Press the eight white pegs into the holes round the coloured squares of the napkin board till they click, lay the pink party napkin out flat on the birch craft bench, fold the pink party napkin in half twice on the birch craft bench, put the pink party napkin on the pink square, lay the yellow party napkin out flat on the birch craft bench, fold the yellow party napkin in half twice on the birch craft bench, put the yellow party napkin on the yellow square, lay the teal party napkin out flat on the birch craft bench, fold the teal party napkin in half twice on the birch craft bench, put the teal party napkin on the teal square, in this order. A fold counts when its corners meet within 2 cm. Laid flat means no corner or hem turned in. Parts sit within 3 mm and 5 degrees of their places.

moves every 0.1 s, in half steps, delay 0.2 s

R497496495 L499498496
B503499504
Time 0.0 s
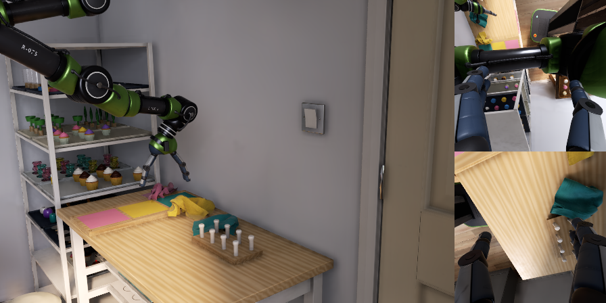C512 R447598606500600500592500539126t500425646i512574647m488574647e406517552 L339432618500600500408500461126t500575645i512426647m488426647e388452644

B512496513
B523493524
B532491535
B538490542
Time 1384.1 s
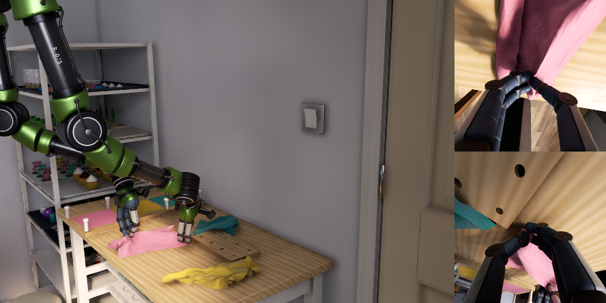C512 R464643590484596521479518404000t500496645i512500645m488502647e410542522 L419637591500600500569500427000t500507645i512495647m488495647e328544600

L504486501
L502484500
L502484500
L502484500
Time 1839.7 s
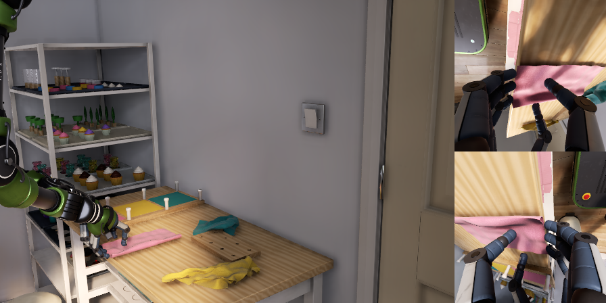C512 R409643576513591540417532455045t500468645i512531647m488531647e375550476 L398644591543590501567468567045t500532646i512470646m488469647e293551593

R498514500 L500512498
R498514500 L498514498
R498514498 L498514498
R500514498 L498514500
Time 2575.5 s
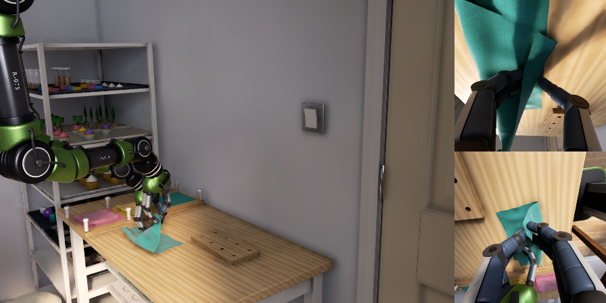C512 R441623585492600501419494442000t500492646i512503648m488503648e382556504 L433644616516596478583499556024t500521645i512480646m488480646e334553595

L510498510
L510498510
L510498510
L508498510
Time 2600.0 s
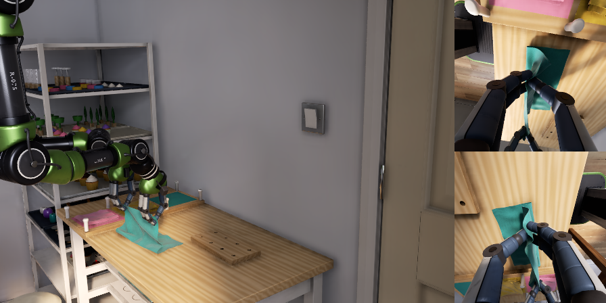C512 R439623584493600502424496436000t500492646i512503648m488503648e380556501 L409623616502600491574505567000t500505647i512495648m488494647e312556589

R484498487503502496500 L481490484503500495500
R484500487503500496500 L479490484
R484500487503500496500 L479492482503500496500
R484498487503500496500 L481494482503500496500
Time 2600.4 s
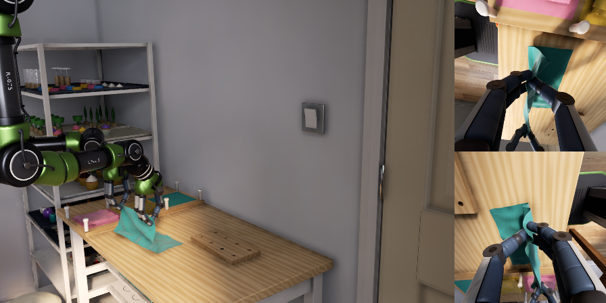C512 R436623581496600503423499436000t500492646i512503648m488503648e378556498 L406622614505600492573502568000t500505647i512495648m488494647e307556587

R483498484503500496500 L479496482503500496500
R483498484503500496500 L481496482
R486498487503500496500 L483496484503500496500
R490500490 L486498487
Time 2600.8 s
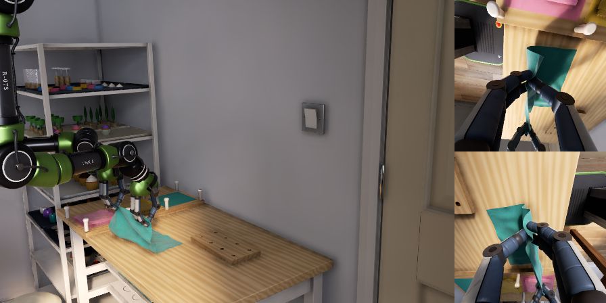C512 R434623579498600505423502436000t500492646i512503648m488503648e375556494 L403621611507600494573499568000t500505647i512495648m488494647e302555587

R493500493
hold
hold
hold
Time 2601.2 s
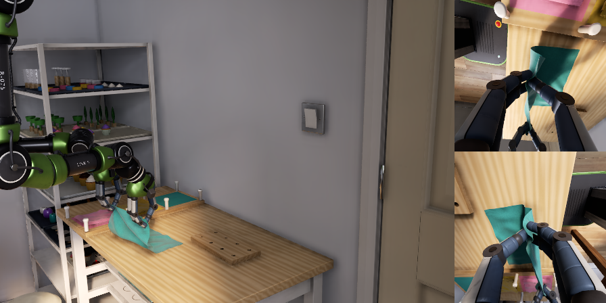C512 R433623578499600506423503436000t500492646i512503648m488503648e374555492 L401620609508600495573497568000t500505647i512495648m488494647e299555587

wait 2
R498498500
hold
R496498497
R495496495502500498500 L496500497
R489496492 L495500497
R487494491 L493500496500498498500
R485492491500500498500 L493500495
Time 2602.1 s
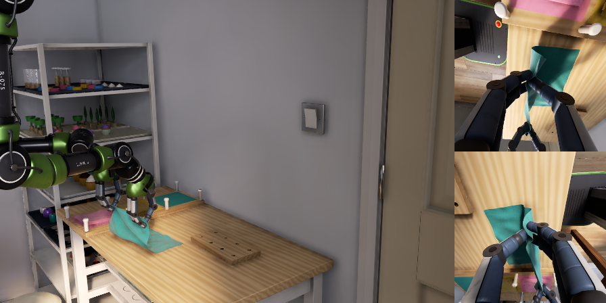C512 R432623578499600506423503436000t500492646i512503648m488503648e373555491 L401621609508600495573498568000t500505647i512495648m488494647e299555587

R485492491 L493500495502500498500
R486494489500502498500 L495498495
R486494489502500498500 L493498496
R488496489502500498500 L495500497500500498500
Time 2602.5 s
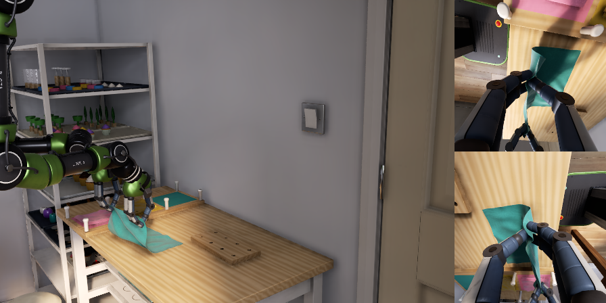C512 R430622576500600507423504436000t500492646i512503648m488503648e372555488 L400621609509600495573497568000t500505647i512495648m488494647e298555586

R491496492 L495500497
hold
hold
hold
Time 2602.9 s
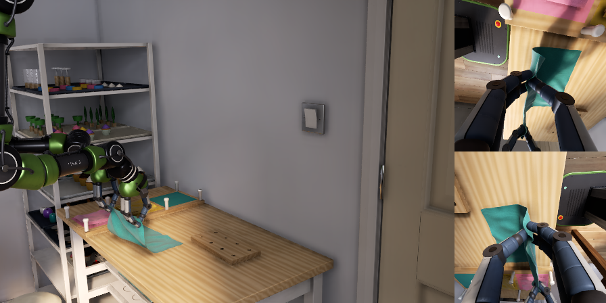C512 R429621575501600508423506436000t500492646i512503648m488503648e371554486 L399621608509599496573496568000t500505647i512495648m488494647e297555586

R505500503500502500500 L505500503500500502500
R513500509498502502500 L511500508
R522500514497504504500 L518502514499500504500
R527502520495504505500 L523502517499500506500
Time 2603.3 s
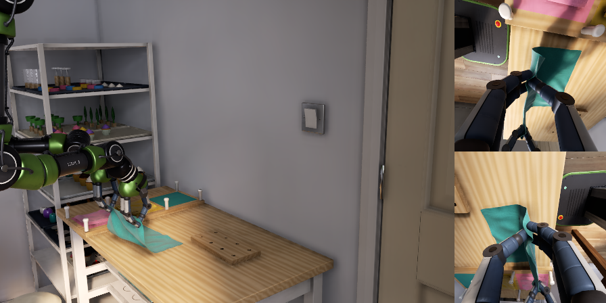C512 R429621575501600508423506437000t500492646i512503648m488503648e371554486 L400621608509599496573496568000t500505647i512495648m488494647e297555586

R530504524495504505500 L529502518498500508500
R533506527495504505500 L531504520498502508500
R534508525495502507500 L532506523496502507500
R532508523495500507500 L532508525495500507500
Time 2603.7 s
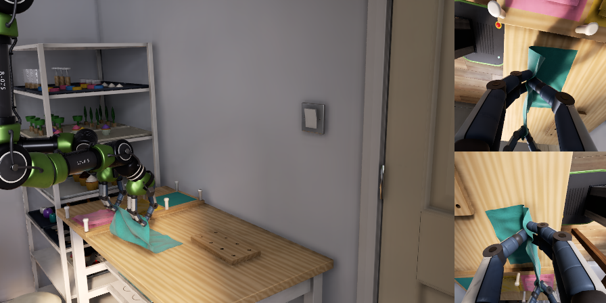C512 R433622578498600505421502438000t500492646i512503648m488503648e374555492 L404622611506600495573499568000t500505647i512495648m488494647e302555587

R530508522495500507500 L530510524495500507500
R530510522495500507500 L528512524494500509500
R528512522495500507500 L528514524494502509500
R528514522495500507500 L530516524495502507500
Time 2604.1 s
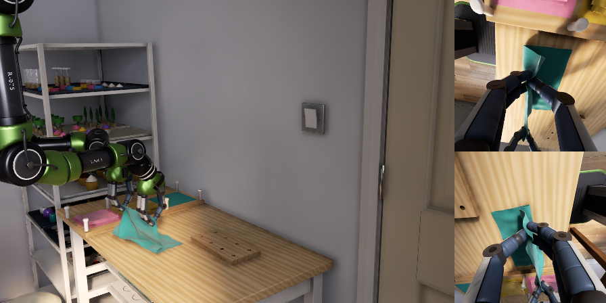C512 R439624582494600502421496439000t500492646i512503648m488503648e379556499 L409623615501600492573505568000t500505647i512495648m488494647e311556588

R527518520495500507500 L528518522495500507500
R527520520495500507500 L527520520496500507500
R525524517495500507500 L525524519496500507500
R525524517495500507500 L523526517495500505500
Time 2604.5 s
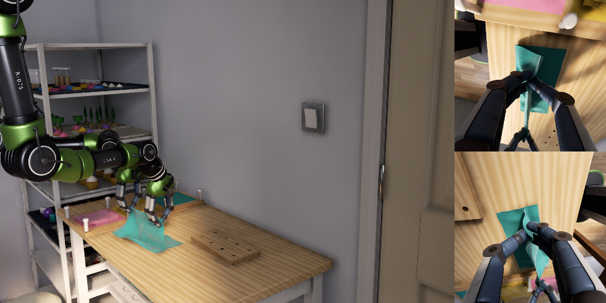C512 R444627586489599498421491439000t500492646i512503648m488503648e384556507 L414626619496599488573511567000t500505647i512495648m488494647e320556591

R524526515496498507500 L523528517495500505500
R524526515497498505500 L521528516495500505500
R522528514495500505500 L521530516496502507500
R520530514495500505500 L518530514495502507500
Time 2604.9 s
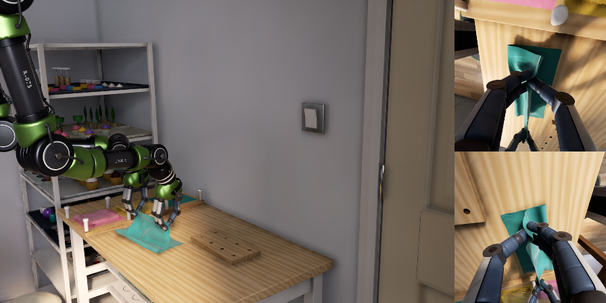C512 R448631589485599495422485439000t500492646i512503648m488503648e390555514 L418631623492599486573515567000t500505647i512495648m488494647e328555593

R516526511497500505500 L515528509
R511520508497500505500 L509520506497500504500
R505512505 L505512503
hold
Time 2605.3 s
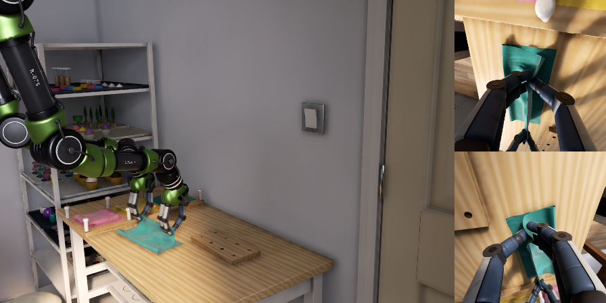C512 R451636591482598493423481439000t500492646i512503648m488503648e395553520 L421636625488598483573520565000t500505647i512495648m488494647e335553596

hold
L498498500
hold
hold
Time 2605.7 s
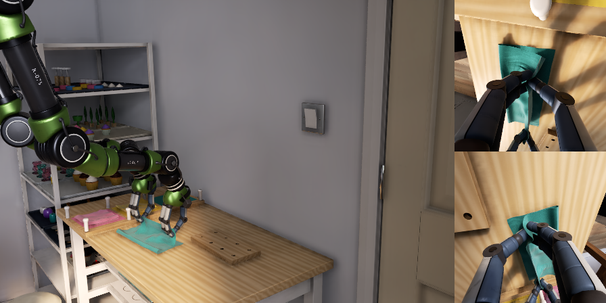C512 R452637592481598492423480440000t500492646i512503648m488503648e397552522 L422637625488598483573521566000t500505647i512495648m488494647e338552597

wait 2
R498500500 L500502500500500502500
R500504500500500502500 L502504500498500502500
R504508503497500504500 L505508505497500504500
R505510505497500505500 L507512507497500504500
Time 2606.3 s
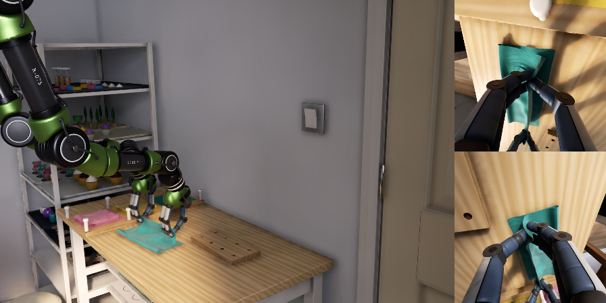C512 R452637592481598492423480440000t500492646i512503648m488503648e397552522 L422638625487598482573521565000t500505647i512495648m488494647e338552597

R507512505497500505500 L507514507495500505500
R505514505497502505500 L507512505495500505500
R505514505497502504500 L505512505
R503514505 L505512505
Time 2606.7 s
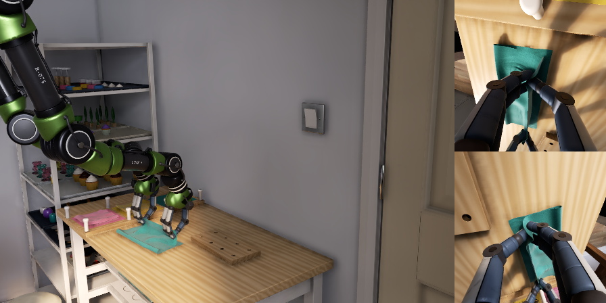C512 R453640593478597490424476440000t500492646i512503648m488503648e400551525 L423640626485597480572525565000t500505647i512495648m488494647e342551599

R505512505 L503514505500502502500
R503512505 L503514505
R504512503 L504512503
R502508502 L500510502500500500500
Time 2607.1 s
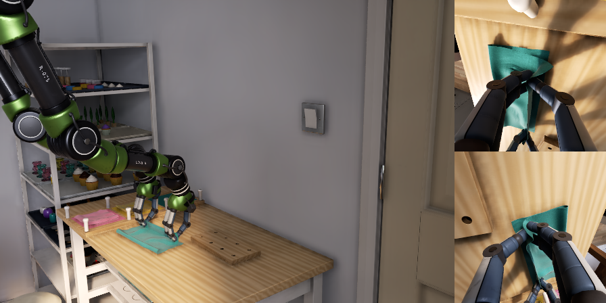C512 R454642594476597489424475441000t500492646i512503648m488503648e402549528 L424642627483596479572527564000t500505647i512495648m488494647e345549600

R500506500 L500506500
hold
hold
hold
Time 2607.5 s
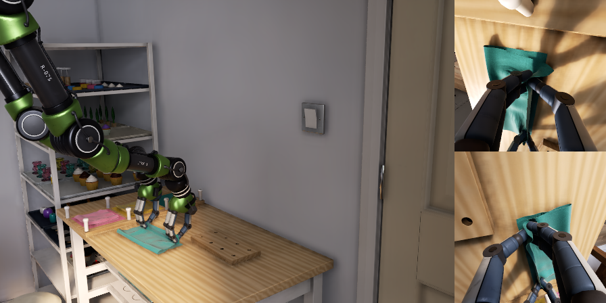C512 R454644594476597489424475441000t500492646i512503648m488503648e404548530 L424644628483596479572527564000t500505647i512495648m488494647e347549601

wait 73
R493492495 L495490495500500498500
R488486489501498496500 L489482492503500496500
R483478484503498495500 L484472487505500493500
R479470482505498493500 L479466484506498491500
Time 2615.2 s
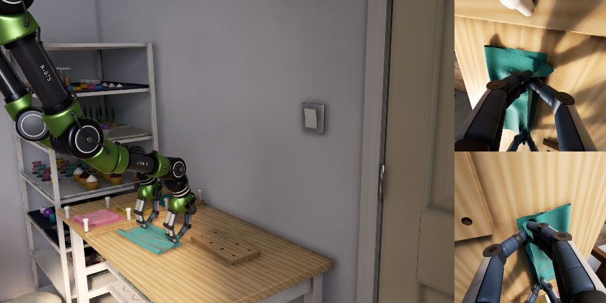C512 R454643594477597489423475441000t500492646i512503648m488503648e404548530 L424643628483596479572526564000t500505647i512495648m488494647e347549601

R476464479506500491500 L475462481506498491500
R472462478506500491500 L473462480506498491500
R470464476506500491500 L471464480508500491500
R470466476505500493500 L471464480508500491500
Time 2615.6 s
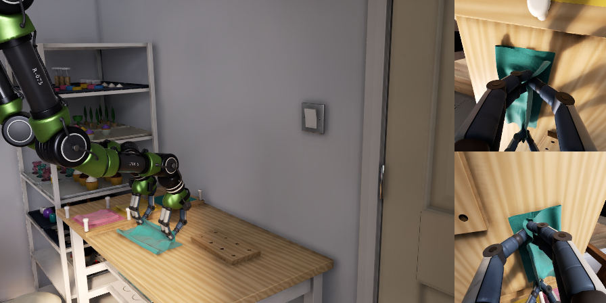C512 R451639591481598492423480440000t500492646i512503648m488503648e397552523 L421638625488598482573521566000t500505647i512495648m488494647e338552597

R470466476505500493500 L470466478506500491500
R470468476505500493500 L470466478505500493500
R470468476505500493500 L468466477505498493500
R468470475505500493500 L470466476505498493500
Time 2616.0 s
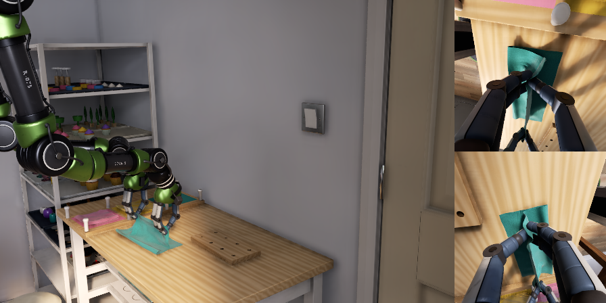C512 R446633588486599495422486439000t500492646i512503648m488503648e390554514 L417632622493599486573514566000t500505647i512495648m488494647e328555593

R468470475506500491500 L468470475505500493500
R466470475506500491500 L466472477505500493500
R466474475506500491500 L464474477506500491500
R464476475505500493500 L464476477506500491500
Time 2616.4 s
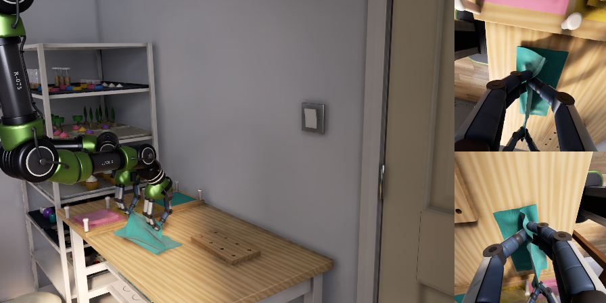C512 R441628584490600499422492439000t500492646i512503648m488503648e383556506 L412627618498599490574509567000t500505647i512495648m488494647e319556590

R464480475505500493500 L464480475506498491500
R463482472508500491500 L465482473506498491500
R461484472508502491500 L465484473506498491500
R463484472506502491500 L465486473505500493500
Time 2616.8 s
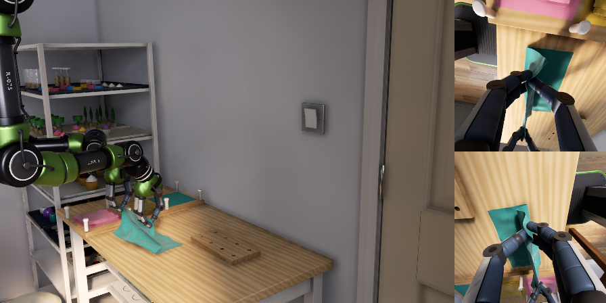C512 R436624580495600502421498438000t500492646i512503648m488503648e377556498 L406623614503600493573502568000t500505647i512495648m488494647e309556588

R466488475505500493500 L468488475505500493500
R473490480 L475490481
R484494489503500496500 L484494489503500496500
hold
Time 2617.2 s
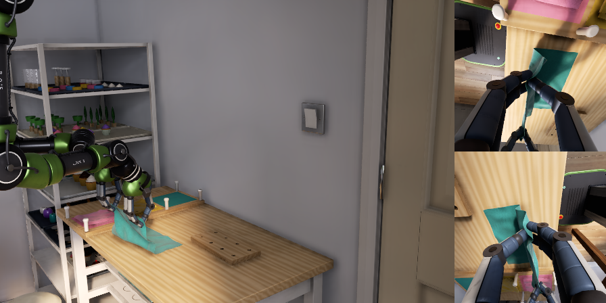C512 R430622575500600506421504439000t500492646i512503648m488503648e372555489 L401621610507600497573497568000t500505647i512495648m488494647e300555587

hold
hold
hold
R498500498
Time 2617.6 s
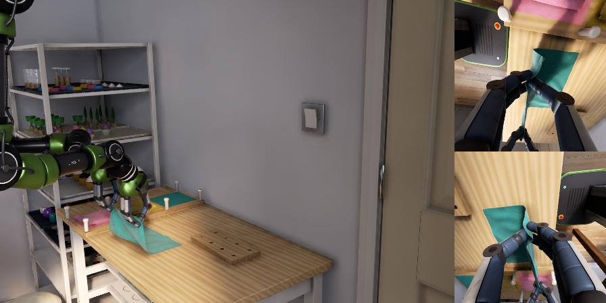C512 R429621574501600507421505439000t500492646i512503648m488503648e371555486 L400620609508600498573495568000t500505647i512495648m488494647e297555587

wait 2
R504500503500500502500 L504500503498500500500
R511500508497500504500 L509500508498500502500
R520498514497500505500 L516502513497500504500
R525500519497500505500 L521502516495500505500
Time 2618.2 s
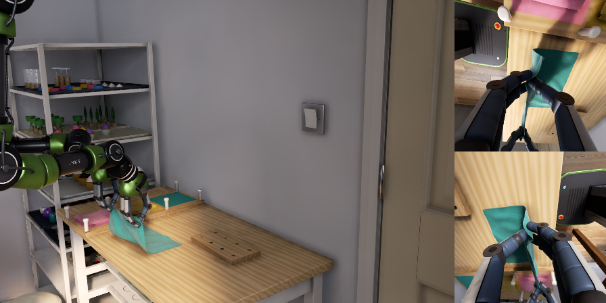C512 R429621574501600507421505439000t500492646i512503648m488503648e371555486 L400621609508600498573496568000t500505647i512495648m488494647e297555587

R529504520497500505500 L523506519495502507500
R526508522495500505500 L523510519495502507500
R525512519495500507500 L521516518495502507500
R523514519495500507500 L519518516497500505500
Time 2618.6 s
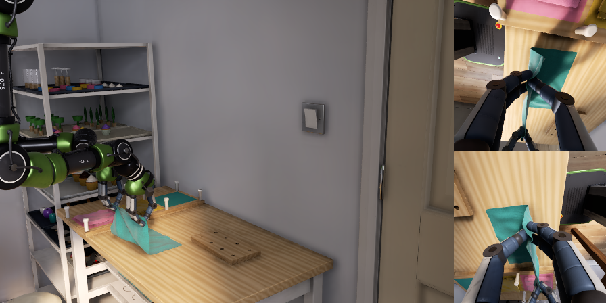C512 R433622577497600505421501439000t500492646i512503648m488503648e374555492 L403621612506600495573499568000t500505647i512495648m488494647e303555587

R522518514495500507500 L520520514497500505500
R520520512495498505500 L520522512496500507500
R522522514497498505500 L520522514495500507500
R522522514497500505500 L518522514495500507500
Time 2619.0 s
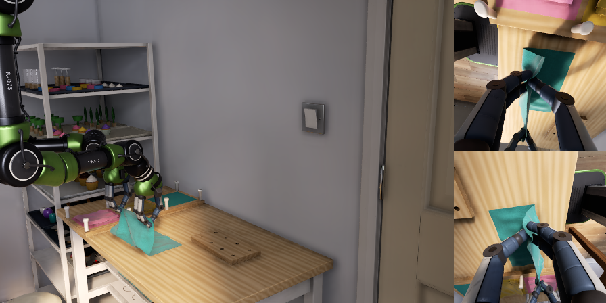C512 R437624581493600502421496439000t500492646i512503648m488503648e378556498 L407624615502600492574504567000t500505647i512495648m488494647e309556588

R522522514495500507500 L519522516495500505500
R522520514495500507500 L520522514495502505500
R520522514495500505500 L520522514497502505500
R518522514495500505500 L520524514496500507500
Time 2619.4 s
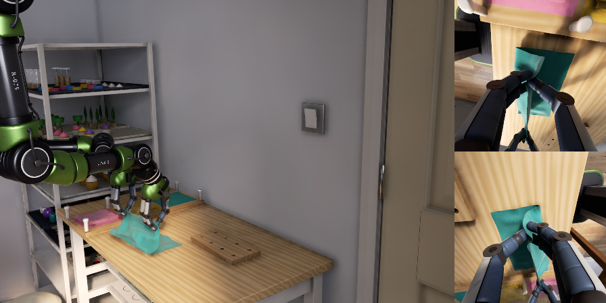C512 R440628583490599499422491439000t500492646i512503648m488503648e382556504 L410628617497599489573509567000t500505647i512495648m488494647e316556590

R518524514497500505500 L520524514496500507500
R518524514496500507500 L522522514495500505500
R518524514497500505500 L519522516495500505500
R518522514495500505500 L519520516495500505500
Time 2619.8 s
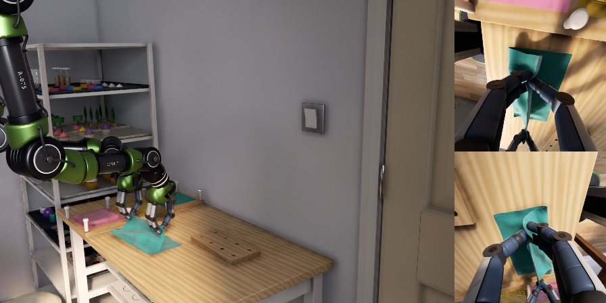C512 R444632586486599496422486439000t500492646i512503648m488503648e387555510 L413633619493599486573514567000t500505647i512495648m488494647e323555592

R514518513495500505500 L516518513497500505500
R512512511 L511514508
R507508505 L505508505
hold
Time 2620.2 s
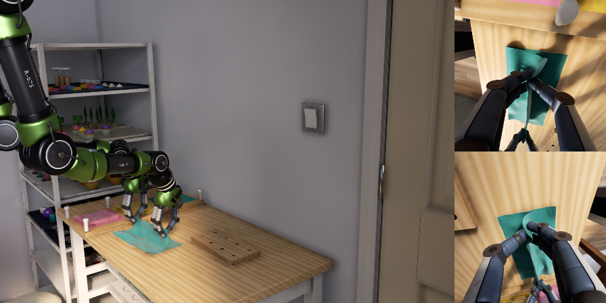C512 R447636588482598493423482439000t500492646i512503648m488503648e391554516 L417636622490598483573519566000t500505647i512495648m488494647e330554594

hold
hold
R500502500 L502502500498500502500
R504506503500500502500 L505506503
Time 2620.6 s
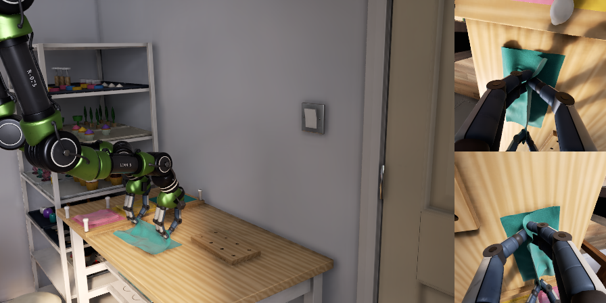C512 R448637589482598493423481439000t500492646i512503648m488503648e393553518 L418638623489598483573519566000t500505647i512495648m488494647e332554595

R509510506497500504500 L509508506497502504500
R511512508 L511510508
R511512508497500504500 L513510509497500504500
R511512506497500504500 L513512509497500504500
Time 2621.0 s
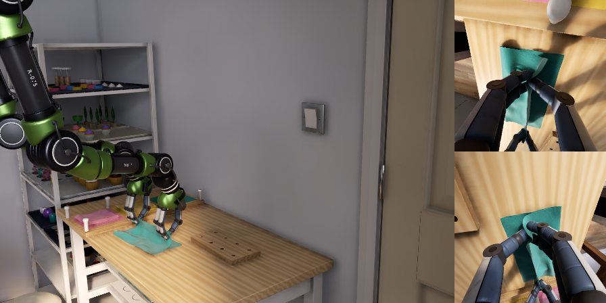C512 R448638589481598492423480440000t500492646i512503648m488503648e394553519 L418638623488598482573521565000t500505647i512495648m488494647e334553596

R513512509497500504500 L513512509497500504500
R511512506 L515512509497502504500
R513512509497500504500 L515512509
R511512506 L516512511497500504500
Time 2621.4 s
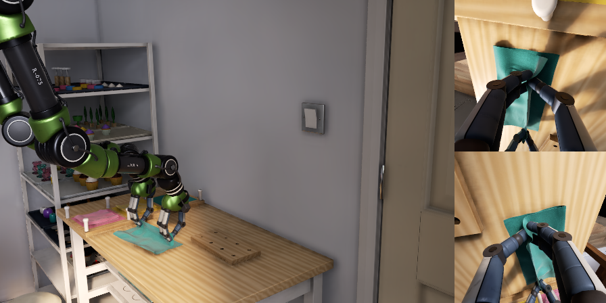C512 R450641591478597490423477440000t500492646i512503648m488503648e398551523 L421641625486597481572523565000t500505647i512495648m488494647e339552598

R511510508 L513512509
R507508505498500502500 L511508508
hold
L502500502500500500500
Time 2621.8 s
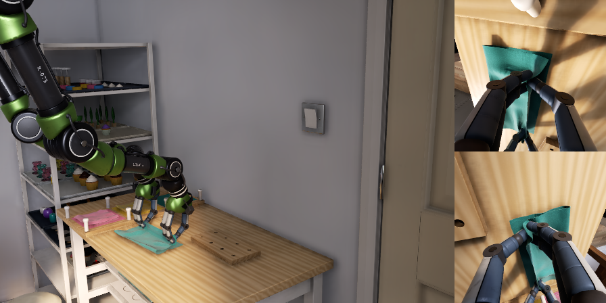C512 R452643592477597489424475440000t500492646i512503648m488503648e401550527 L423643627484596479572526564000t500505647i512495648m488494647e345550600

hold
hold
hold
hold
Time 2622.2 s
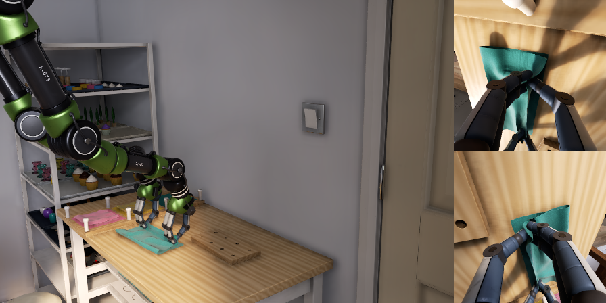C512 R453644593476596488424474440000t500492646i512503648m488503648e403549529 L424644627484596479572526564000t500505647i512495648m488494647e347549601

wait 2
R502498500t500509495i500493496m500493496 L500498500t500491495i500507496m500507496
R504498503502502498500t500499498i500504499m500504499 L504498503502500498500t500502498i500497499m500498499
R509498508503502496500t500488499i500516499m500516499 L507498504503500496500t500515499i500486499m500487499
R511498508503502496500t500484500i500520500m500519500 L509498506503500496500t500519500i500482500m500484500
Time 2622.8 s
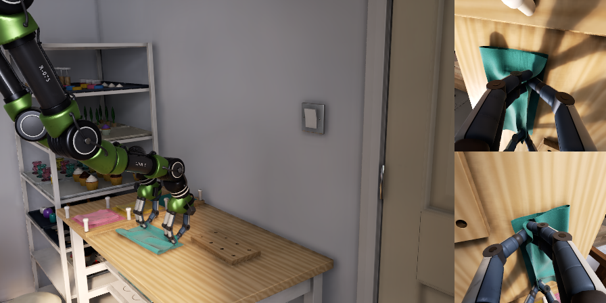C512 R453644593476596488424474440000t500492646i512503647m488503647e403549529 L424644628483596479572526564000t500505646i512495647m488494647e347549601

R514496511503500495500i500518500m500517500 L511496508503500496500t500518500i500483500m500485500
R515496509503500495500i500510500m500509500 L512496511503500495500t500509500i500491500
R515496509505502495500 L511496508503500495500
R514496511i500501500 L509496508503500495500m500499500
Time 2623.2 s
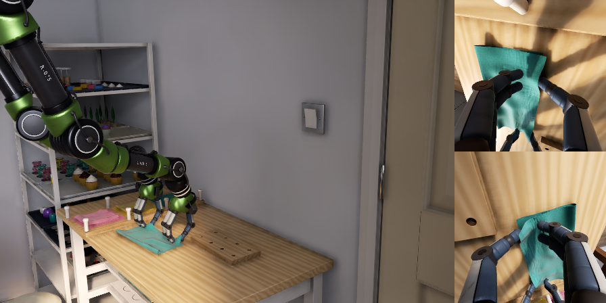C512 R456643595479597490423477441027t500477646i512521647m488521647e404548530 L426644629485597481573524564027t500523646i512479647m488479647e348548601

R512496511503502496500 L507498505
R511496508503500496500 L507498505503500496500
hold
hold
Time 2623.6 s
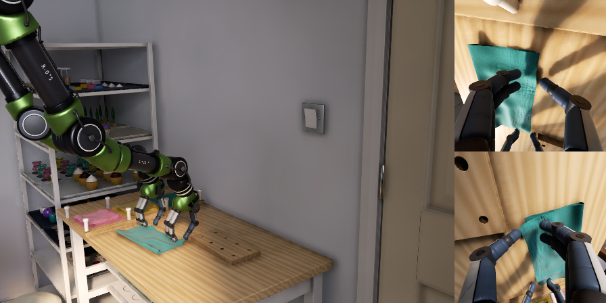C512 R458643597480598492422480441030t500476646i512523647m488523647e405547531 L428643630488598482573521565030t500524646i512477647m488477646e348548602

L498498500
hold
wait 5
R497494495503500496500 L498494498
R493490493503500495500 L498492498
